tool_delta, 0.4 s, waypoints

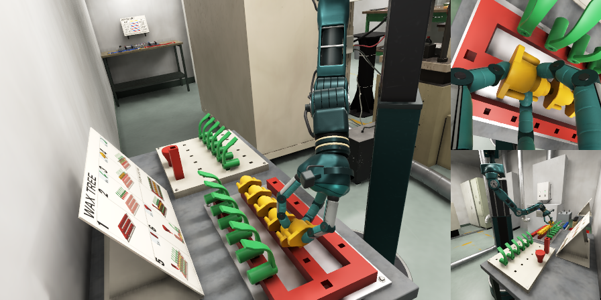R 93 409 456, -46 88 -13, -32 -3 95, 33, tips 0 -28 151, 20 12 151, -20 11 151. Base. Camera 1369, -6 44 90, 99 13 0

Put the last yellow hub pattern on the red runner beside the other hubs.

R484487516501501500485t500522490i482480487m515484490 B500500500
